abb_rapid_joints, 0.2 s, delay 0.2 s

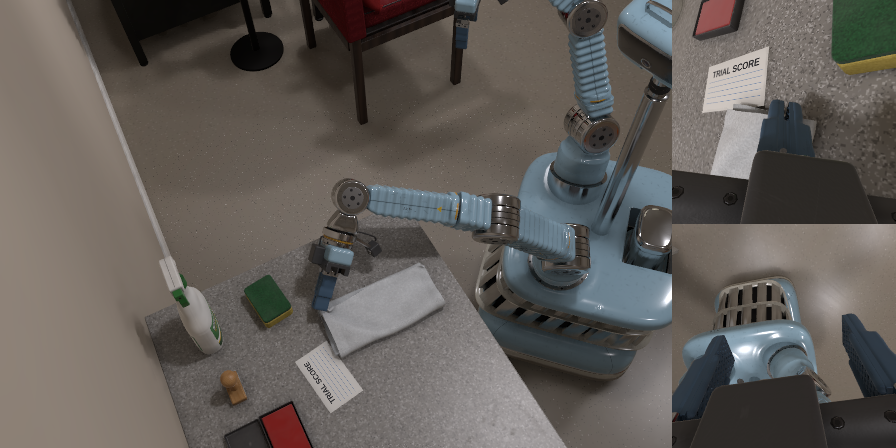R joints -32 13 -10 59 -18 115 16, 425 -202 961, 0 0 -100, 0 -100 0, 94. L joints 13 23 3 46 -72 82 11, 516 628 952, 5 82 -57, 55 -50 -67, 2. Torso joints 254. Camera 166 1154 2188, 26 -48 -84, -94 -34 -10
T_ROB_R: MoveAbsJ [-32.0,12.8,-9.7,58.8,-18.2,115.2,15.5], vmax, fine, tool0;
T_ROB_R: g_MoveTo 94.0;
T_ROB_L: MoveAbsJ [13.3,23.3,2.5,46.3,-72.3,82.3,10.7], vmax, fine, tool0;
T_ROB_L: g_MoveTo 2.2;
Set_torso [254.0];

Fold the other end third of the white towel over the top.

T_ROB_L: MoveAbsJ [13.0,23.6,2.5,45.1,-72.3,82.8,9.9], vmax, fine, tool0;
T_ROB_L: g_MoveTo 20.3;
